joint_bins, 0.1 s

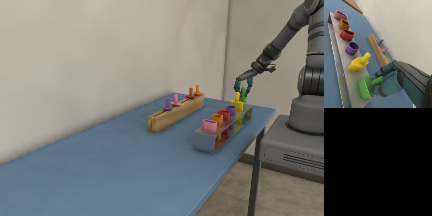R joints 81 17 30 119 42 48 -108, 355 -216 126, 1 3 -100, 89 45 2, 11, tips 12 26 105, 20 50 106, 5 50 105. Torso joints 586. Base. Camera 7 1024 452, 50 -81 -30, -85 -53 1

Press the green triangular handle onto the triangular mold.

128 128 128 128 128 128 128 29 128 128 128 128 128 128 128 128 128 128 128 128 128
